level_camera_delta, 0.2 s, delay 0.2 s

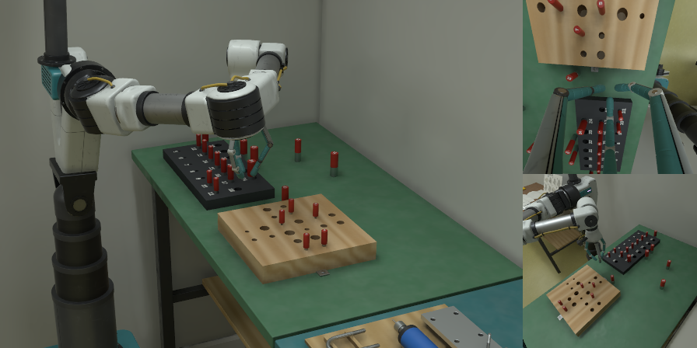R -41 836 1921, 1 100 -1, -100 1 5, 22, tips 0 -17 200, 15 9 200, -15 9 200. Base. Camera 1819, 0 40 92, 100 0 0

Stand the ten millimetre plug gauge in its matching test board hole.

R434507590501500501499t500500500i500500500m500500500 B500500500
